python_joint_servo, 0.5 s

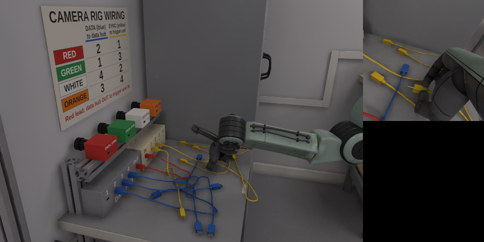R joints -37 18 85 -46 -102 113, 604 182 12, 36 -1 -93, 16 -98 7, 0, tips 22 41 128, 25 68 130, 8 54 76, -13 51 67. Torso joints 631. Camera 197 963 512, 53 -77 -36, -83 -56 0
arm.servo_j([-0.640, 0.322, 1.481, -0.811, -1.785, 1.969])
arm.gripper.move(0.000)
arm.move_thumb(0.022, 0.041, 0.128)
arm.move_index(0.025, 0.068, 0.130)
arm.move_middle(0.008, 0.054, 0.076)
arm.move_ring(-0.013, 0.051, 0.067)
torso.move(0.631)

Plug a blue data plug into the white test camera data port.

arm.servo_j([-0.639, 0.318, 1.458, -0.807, -1.766, 1.988])
arm.move_thumb(0.023, 0.050, 0.124)
arm.move_index(0.026, 0.059, 0.126)
arm.move_middle(0.008, 0.054, 0.075)
arm.move_ring(-0.013, 0.050, 0.068)
